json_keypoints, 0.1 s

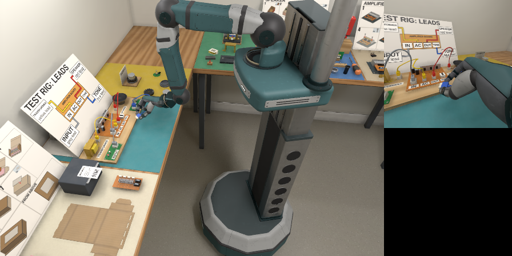R 547 -166 870, 65 21 -73, 49 -85 20, 6, tips 15 33 124, 15 63 125, 7 44 63. Base. Camera 425 836 1711, -9 -72 -69, -99 14 -2
{"arm": {"points": [469.1, -191.1, 957.4, 541.1, -155.2, 867.5, 553.8, -177.0, 872.6], "thumb": [15.3, 32.8, 124.2], "index": [15.3, 63.0, 125.0], "middle": [6.8, 44.0, 63.1]}, "base": [0.0, 0.0, 0.000]}

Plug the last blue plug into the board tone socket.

{"arm": {"points": [488.5, -206.0, 979.2, 551.1, -180.4, 879.6, 562.3, -196.1, 884.6], "thumb": [16.2, 43.0, 121.4], "index": [17.1, 53.7, 122.4], "middle": [6.8, 44.5, 62.9]}}
